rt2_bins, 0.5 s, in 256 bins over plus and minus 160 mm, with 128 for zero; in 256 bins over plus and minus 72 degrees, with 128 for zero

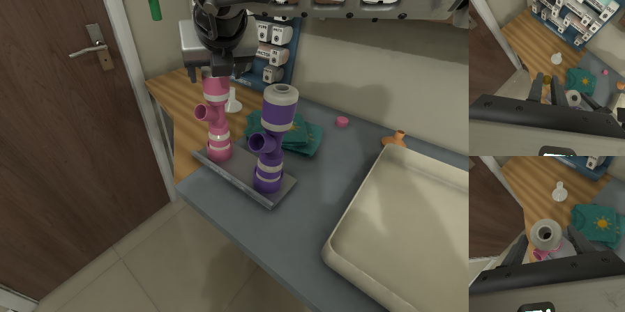R 516 164 222, 59 29 -75, 45 -90 1, 76. L 531 280 356, 67 1 -75, 2 -100 0, 16. Base. Head 15 43. Camera 120 21 393, 71 19 -68, 26 -97 0

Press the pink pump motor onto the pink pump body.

0 127 127 143 128 129 128 78 128 128 128 128 128 128 255 128 128 128 128 128
